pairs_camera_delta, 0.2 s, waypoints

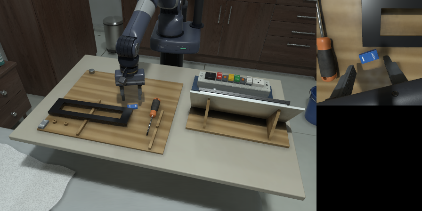R -109 -35 1046, -1 77 64, -100 6 -8, 55. Base. Camera 715, 0 -76 -64

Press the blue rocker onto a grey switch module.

position x=+0 y=+0 z=+0 rotation rx=+0.1 ry=-1.1 rz=-1.0 | base forward=+0 left=+0 turn_left=+0.0
